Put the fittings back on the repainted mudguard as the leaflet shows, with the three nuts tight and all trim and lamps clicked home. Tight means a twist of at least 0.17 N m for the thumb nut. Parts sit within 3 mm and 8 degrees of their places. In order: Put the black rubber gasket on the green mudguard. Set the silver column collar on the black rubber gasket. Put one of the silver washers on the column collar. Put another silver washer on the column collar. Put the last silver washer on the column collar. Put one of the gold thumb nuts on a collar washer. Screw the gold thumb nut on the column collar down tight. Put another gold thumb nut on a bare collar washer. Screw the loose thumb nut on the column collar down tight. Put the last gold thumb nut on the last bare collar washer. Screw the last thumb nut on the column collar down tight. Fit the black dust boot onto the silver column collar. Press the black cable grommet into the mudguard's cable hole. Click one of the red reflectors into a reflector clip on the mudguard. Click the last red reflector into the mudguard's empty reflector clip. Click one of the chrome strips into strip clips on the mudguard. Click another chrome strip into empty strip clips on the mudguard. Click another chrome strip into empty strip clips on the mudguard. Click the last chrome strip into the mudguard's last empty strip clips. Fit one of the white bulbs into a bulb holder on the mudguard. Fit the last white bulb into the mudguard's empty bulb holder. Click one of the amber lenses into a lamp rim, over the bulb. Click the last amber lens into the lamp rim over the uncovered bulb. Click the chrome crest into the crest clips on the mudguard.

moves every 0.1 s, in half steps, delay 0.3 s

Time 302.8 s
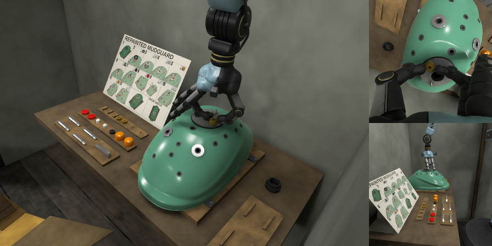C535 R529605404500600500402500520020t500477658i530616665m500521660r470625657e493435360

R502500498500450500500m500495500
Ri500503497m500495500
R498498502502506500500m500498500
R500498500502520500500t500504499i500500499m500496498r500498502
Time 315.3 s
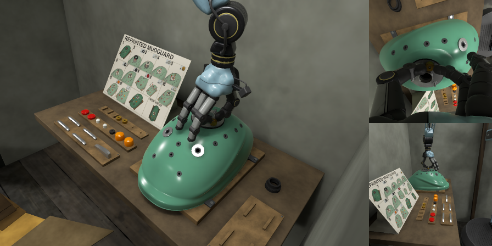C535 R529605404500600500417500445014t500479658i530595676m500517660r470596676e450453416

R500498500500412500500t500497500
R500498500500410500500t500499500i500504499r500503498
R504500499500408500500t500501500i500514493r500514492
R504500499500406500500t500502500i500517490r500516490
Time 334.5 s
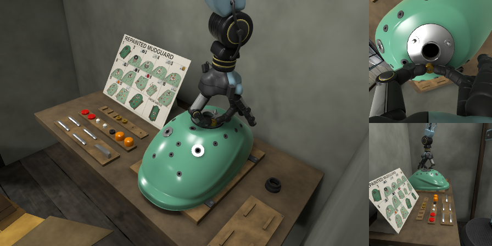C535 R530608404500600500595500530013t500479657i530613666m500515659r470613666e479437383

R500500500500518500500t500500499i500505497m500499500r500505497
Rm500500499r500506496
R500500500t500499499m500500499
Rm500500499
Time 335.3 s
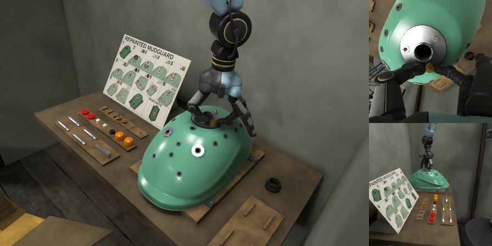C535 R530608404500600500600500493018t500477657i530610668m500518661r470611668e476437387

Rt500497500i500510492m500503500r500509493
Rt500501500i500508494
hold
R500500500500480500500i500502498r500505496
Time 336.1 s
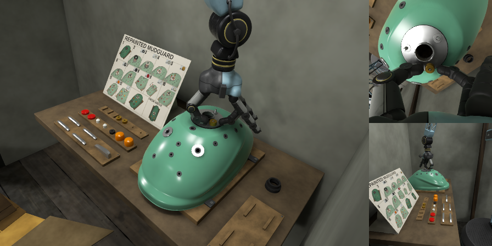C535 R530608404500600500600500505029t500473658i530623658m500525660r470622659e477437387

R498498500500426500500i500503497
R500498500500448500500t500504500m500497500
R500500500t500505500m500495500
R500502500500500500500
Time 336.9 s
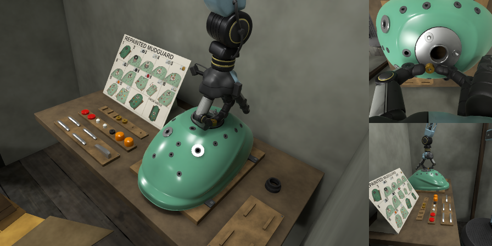C535 R530608404500600500571500570021t500477658i530621661m500521660r470624657e483436378

R502500498500538500500t500507497i500502498m500490495r500496503
R500500498500550500500t500514493i500498501m500481488r500493506
R500500498500552500500t500517491i500495504m500475484r500493506
R500500498500552500500i500493505r500492506
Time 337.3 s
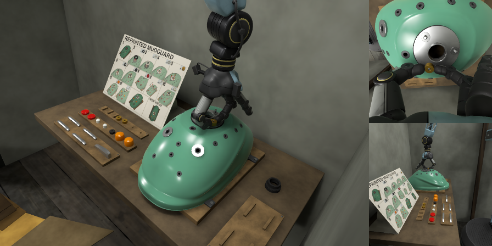C535 R530608404500600500579500561019t500475658i530621661m500518660r470624657e482436379

R500500498500552500500t500517492i500495504m500475485r500492506
R498498500500552500500t500515493i500497502m500478487r500492506
R498498498500552500500t500512495m500481490r500493505
R500500498500538500500t500505497i500501500m500490495r500499501
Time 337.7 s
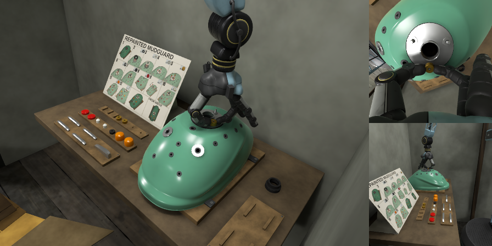C535 R530608404500600500597500526015t500478657i530610669m500516659r470616664e480437383

R500500498500518500500t500499500m500499500r500504497
Rm500500499
Rt500499500i500501500
Rt500499500i500501499m500500499
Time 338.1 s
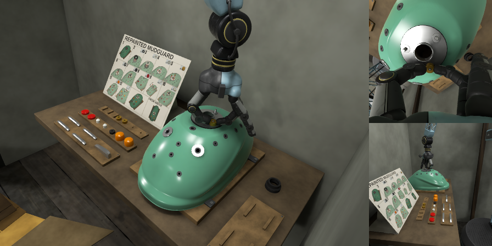C535 R530608404500600500600500494015t500479657i530607671m500517660r470610669e476437387

Rt500498499m500500499
Rt500494500i500502499m500504499r500502499
Rt500493501i500507495m500507500r500506495
Rt500495501i500515489m500507500r500508494
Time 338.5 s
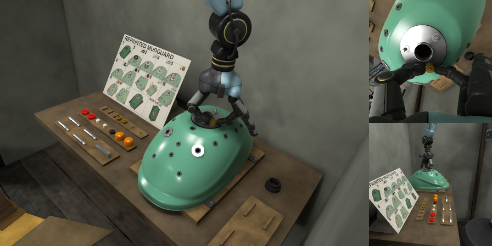C535 R530608404500600500600500493018t500477657i530608670m500519660r470614666e476437387

Rt500499501i500511492m500504501r500507494
R500500500500480500500t500502500m500501500r500505496
R500500502500448500500i500511491r500502498
R502500502500428500500m500499500r500503497
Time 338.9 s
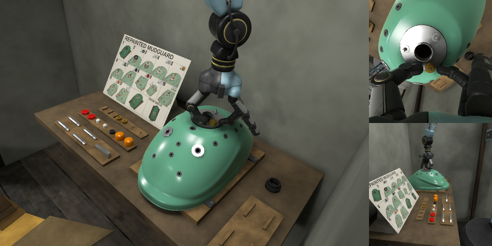C535 R530608404500600500600500493030t500471657i530612668m500525660r470621660e476437387

R500500500500424500500i500505496
R500498500500426500500i500503497r500503497
R500498502500426500500t500499501r500503497
R498500502500446500500t500503500i500502498m500497500
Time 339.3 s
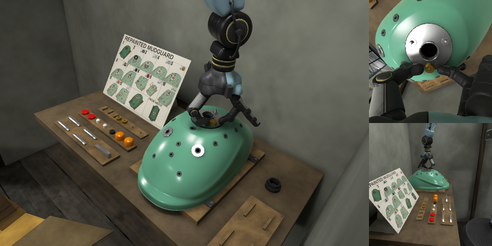C535 R530608404500600500594500533029t500473657i530622659m500525660r470622659e479437383

Rt500505500m500495500
R500498500500502500500t500505500
R500498500500508500500t500504500m500495500
R500500500500508500500t500498500m500495500
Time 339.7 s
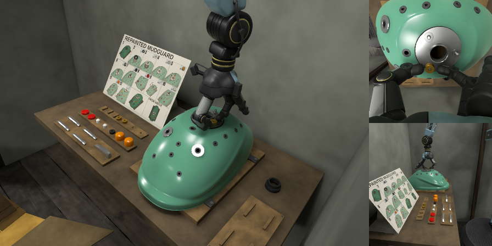C535 R530608404500600500570500572026t500474658i530624657m500523660r470621660e483436378

R500500500500506500500
R500498500500518500500t500500499m500499500
R502498498500538500500t500507497i500496503m500490495r500501499
R502500498500536500500t500514493i500493506m500481488r500498502
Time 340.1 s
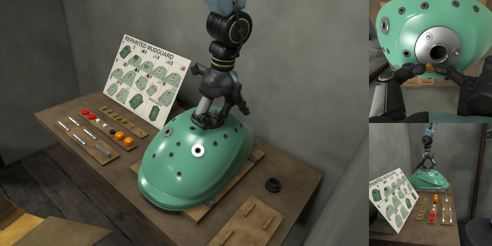C535 R530608404500600500573500568019t500476658i530624657m500518660r470621660e483436378

R500500498500518500500t500517491i500493506m500475483r500494505
Ri500492506m500476485r500492506
Rt500516492i500492506m500475485r500492506
Ri500492506r500493505
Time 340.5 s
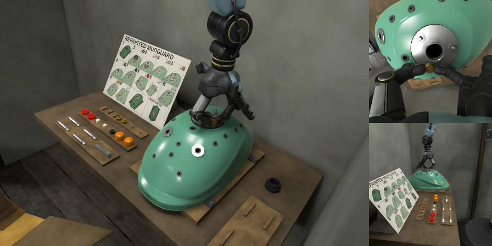C535 R530608404500600500586500551016t500478657i530620661m500517659r470619662e481436380

R500500500500514500500i500492505r500494504
R502500500500536500500i500492505m500474484r500495503
R500500500500548500500i500492505
R500502500500552500500i500492505r500496502
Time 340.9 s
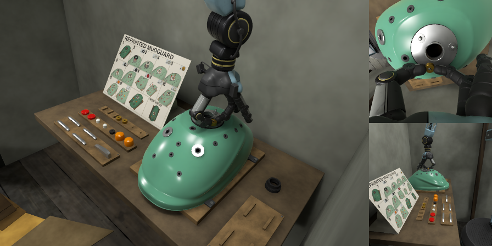C535 R530608404500600500587500550015t500479657i530611668m500517659r470610669e481436380

R500502500500554500500i500493504r500496502
R500502498500554500500i500496502r500495503
R500502498500538500500r500495502
R500502498500518500500i500498500r500496502
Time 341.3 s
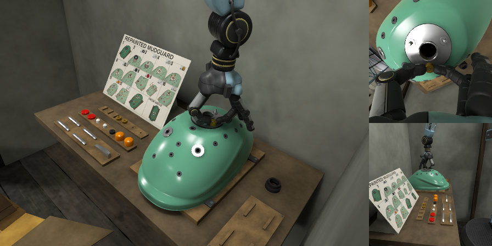C535 R530608404500600500599500516014t500479657i530602674m500516659r470605672e479437384

hold
Ri500497501r500496502
Rt500515492m500476485r500497501
Rt500507497i500499500m500488494r500499500
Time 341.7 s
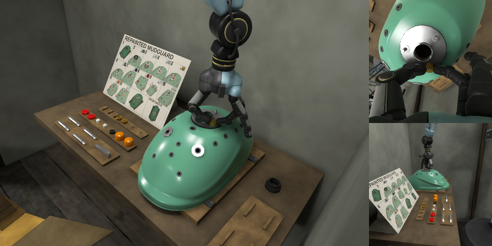C535 R530608404500600500600500493014t500479657i530597675m500516659r470599674e477437387

Rt500499500i500501500m500499500r500502499
Rm500501500r500503499
Rt500499500
Rt500499500
Rt500498500m500501500
Rt500494501i500503498m500506500r500503498
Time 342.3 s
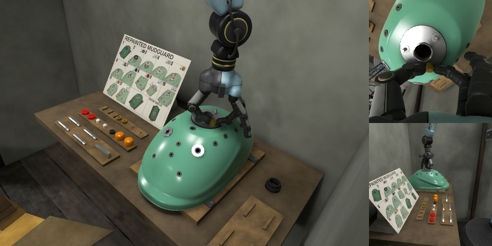C535 R530608404500600500600500493016t500477657i530597675m500517660r470598675e476437387

Rt500493501i500515491m500508500r500514492
Rt500495501i500520488r500516490
Rt500499500i500519488m500503500r500515490
Rt500502500i500514490
Ri500508493m500499500r500507494
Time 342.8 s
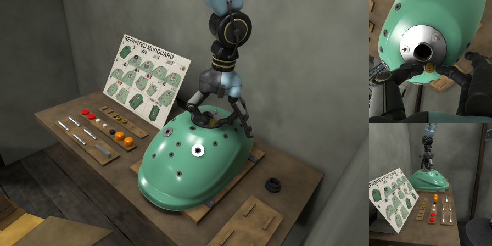C535 R530608404500600500600500493028t500472657i530605671m500524660r470608670e477437387

R500488500i500505495
R500472500i500503497r500510492
R493466504i500504496m500499500
R484474510t500502499i500503497m500496498r500507494
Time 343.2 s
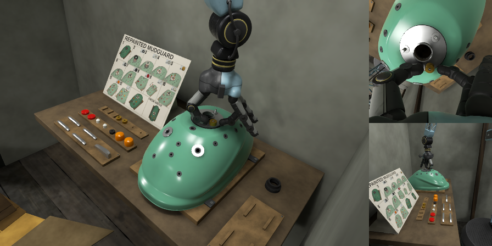C535 R530608404500600500600500493029t500473657i530622660m500525660r470615665e477437387

R468482524500502500500t500501500i500504496m500499500r500505496
R453482537500504500500t500502499i500503497m500496498r500501499
R435482548498506498500t500500501i500505496m500501501r500503497e438482541
R423486557498506498500e429486549
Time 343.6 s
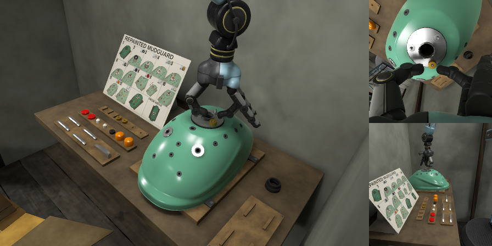C535 R528602405500600500600500493026t500474657i530619662m500523659r470621660e473433386

R418494564500506500500e431490549
R418502564500508500500i500504496e435496546
R418508564500508498500
R418512564500506498500i500503497
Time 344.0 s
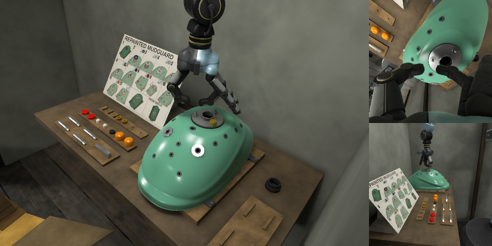C535 R513598416501600500599499488025t500474658i530621660m500523660r470624657e461429394

R418518562498506500500i500505496
R419526559500506500500
R423532559500506498500i500503497
R425538560500506498500
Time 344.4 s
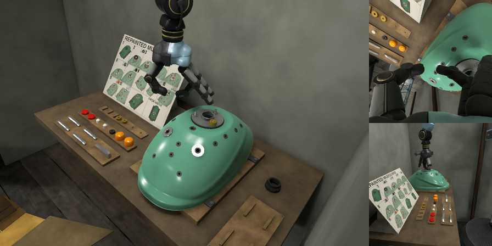C535 R495600430502600499598498483026t500474658i530621660m500523660r470625657e447429404

R424542562500506500500
R423550559500508500500
R427552556502508498500
R430554555502506498500
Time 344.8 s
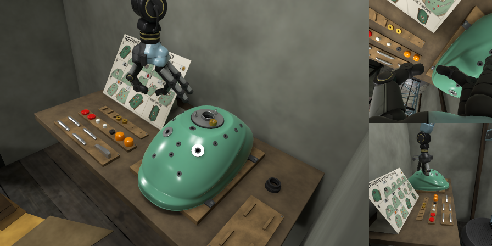C535 R478608444503600499597497478026t500474658i530625657m500523660r470625657e433435414

R432556552500506500500
R433560550502506500500
R435564548502506498500
R438568545502506498500
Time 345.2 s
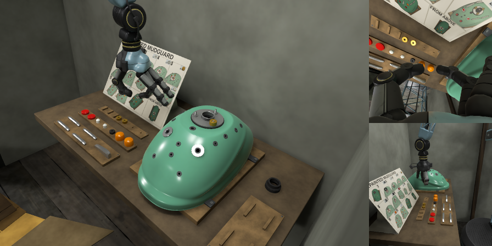C535 R462620456504600498596496472026t500474658i530625657m500523660r470625657e420446423

R444568542502506498500
R455566535502506500500
R468558524502504500500
R486546511502504500500
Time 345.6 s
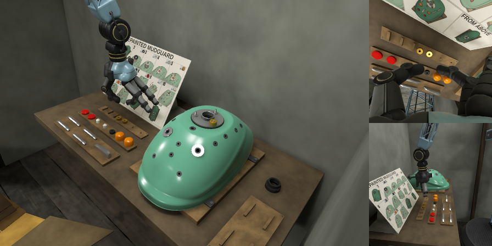C535 R448634466504600498594495467026t500474658i530625657m500523660r470625657e408460431

R495528503
R500512500
hold
hold
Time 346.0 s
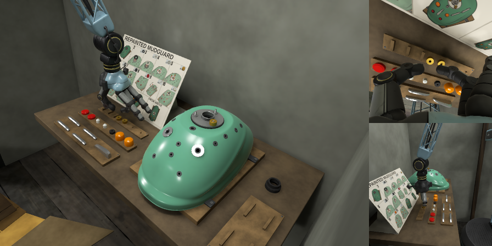C535 R442646471505600498593495464026t500474658i530625657m500523660r470625657e402473435

R500502500
R502518498
R505534497
R503532497
R502518498
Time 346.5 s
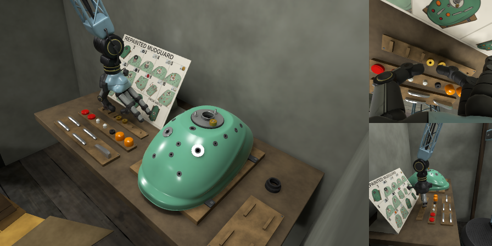C535 R442647471505600498593495464026t500474658i530625657m500523660r470625657e403474435

R502508498
hold
Rm500501501
R500502500t500502500m500500501
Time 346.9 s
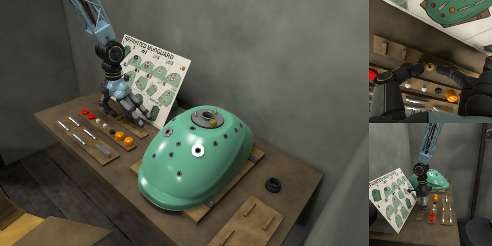C535 R443653470505600498593495464026t500474658i530625657m500523660r470625657e404479436

Rt500505500m500496501
hold
Rt500505500m500496501
Rt500504500m500496501
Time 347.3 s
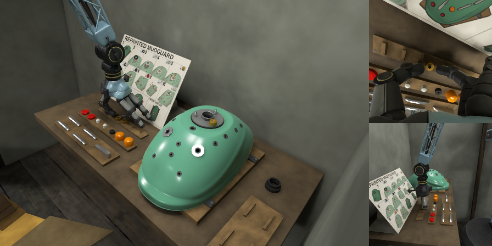C535 R443653470505600498593495464025t500475658i530625657m500523659r470625657e405479436

Rm500496501
Rt500503500m500496501
Rt500499499m500499500
Rt500501498i500497503m500496498r500497503
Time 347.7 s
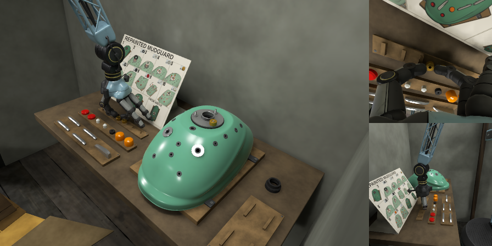C535 R443653470505600498593495464014t500480658i530625657m500517659r470625657e404479436

Rt500503497i500493506m500493496r500493506
Rt500505498m500493496
Rt500506498i500492506m500492496r500492506
R502498500i500492506r500492506
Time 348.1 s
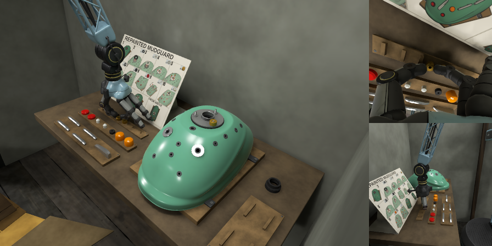C535 R443653470505600498593495464014t500480658i530624657m500516660r470624658e405480436

R502496500i500492506m500491496r500492506
R500494500i500492505r500492505
R500488500i500492505r500492505
R502482500i500492505r500492505
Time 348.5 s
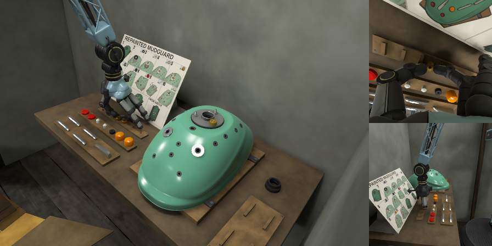C535 R443653470505600498593495464013t500480658i530614665m500516660r470614666e405479436

R507476496500498500500i500492505r500492505
R514468491i500492505r500492504
R529454483500496500500
R544442476498494500500
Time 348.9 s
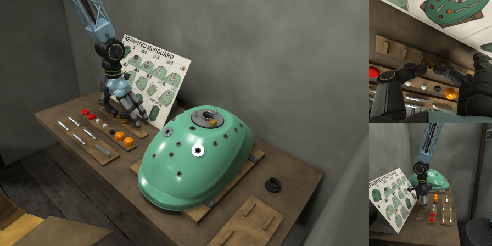C535 R443650470505600498593495464013t500480658i530605671m500516660r470605672e405477435

R556432467498492500500i500499500r500497501
R563428463500492500500
R567426460500492500500
R568426458498492500500i500498501r500499501
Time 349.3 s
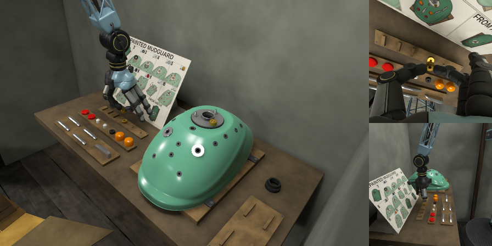C535 R450639466505600498595495468013t500480658i530598675m500516660r470597675e409468433

R568430458498492500500e538440469
R570436457498492500500e538446467
R573440461498492500500e543452465
R575442462500490500500e545456465
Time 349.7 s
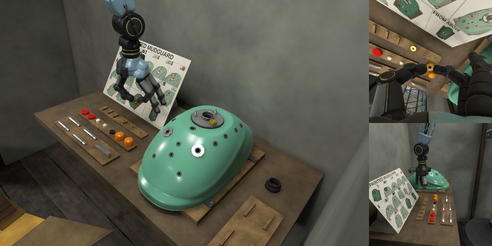C535 R465623457505600499596495474013t500480658i530597675m500516660r470595676e420452426

R579444459500490500500e545460463
R583448459498492500500e549466462
R586454456498494500500e553470461
R587460451500492500500e553474461
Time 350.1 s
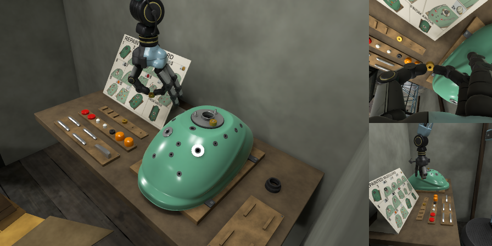C535 R481610448505600500598495481013t500480658i530596676m500516660r470595677e430441419

R589464451500492500500e555480461
R591468450498492500500
R594474452500492500500
R589482451500492500500
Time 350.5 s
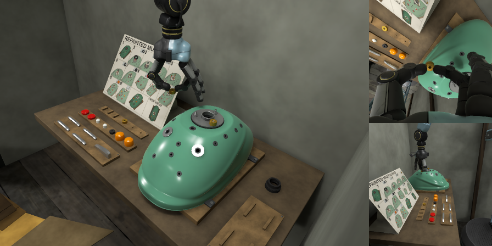C535 R500600439505600500599495487013t500480658i530596676m500516660r470595677e441434410

R585490452500492500500
R579496457500492500500
R564502465500494498500
R547506471500496498500
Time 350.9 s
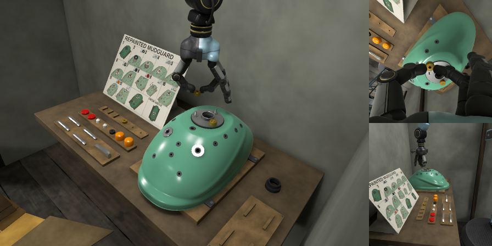C535 R520595428505600500600495494013t500480658i530596676m500516660r470595677e454431401

R525514484
R509522494
R500518498
hold
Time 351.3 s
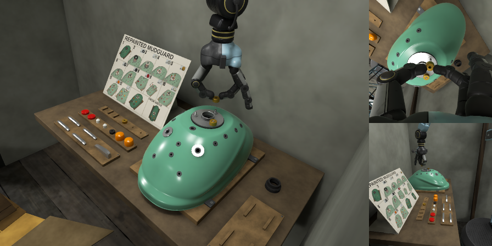C535 R533596421505600500600495498013t500480658i530596676m500516660r470595677e464434395

hold
R500498500500498500500
hold
hold
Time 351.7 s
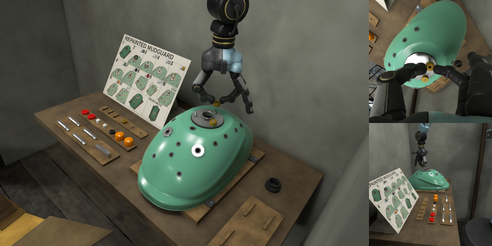C535 R533599420505600500600494498013t500480658i530596676m500516660r470595677e466436396

R500510498
R500520500
R498522500
R498516500
